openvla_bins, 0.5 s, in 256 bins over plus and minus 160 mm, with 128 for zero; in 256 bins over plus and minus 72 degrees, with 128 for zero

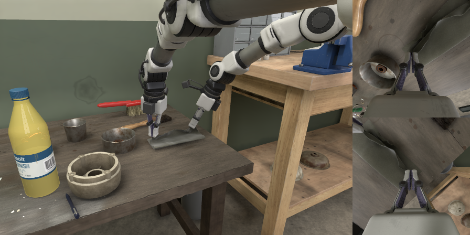R 64 22 879, -41 78 48, 29 -38 88, 1. L -78 50 809, -6 88 48, 93 22 -29, 2. Camera 386, 0 -93 -37

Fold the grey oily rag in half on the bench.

127 139 140 132 130 135 44 123 138 142 138 123 131 29
